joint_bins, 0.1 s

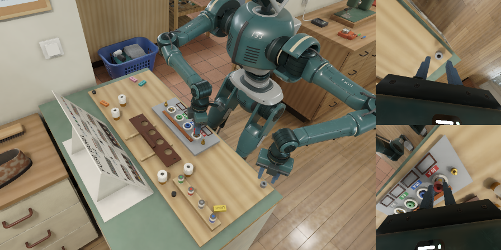R joints 80 -1 -92 83 -99 87 -69, 406 91 73, 0 0 -100, 45 89 0, 23. L joints 92 89 -106 116 -96 77 -122, 341 422 71, 0 0 -100, -50 86 0, 39. Torso joints 429. Base. Camera 910 639 873, -44 -53 -73, -80 59 5

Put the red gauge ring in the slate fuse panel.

128 127 128 127 128 128 128 20 128 128 128 128 128 128 128 90 128 128 128 128
